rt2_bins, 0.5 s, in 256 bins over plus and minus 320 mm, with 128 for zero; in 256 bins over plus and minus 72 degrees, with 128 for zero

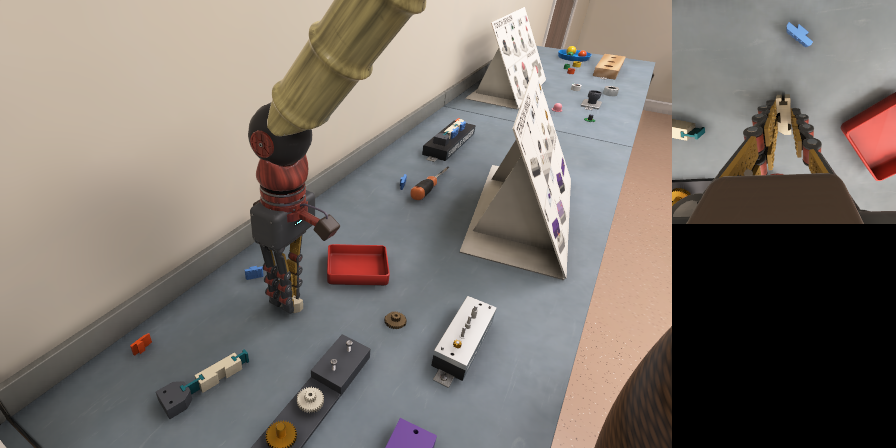R 656 -176 28, 1 0 -100, -35 -94 0, 18. Camera 456 343 537, 19 -81 -56, -97 -24 2

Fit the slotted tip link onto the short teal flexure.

0 128 128 141 128 128 128 254
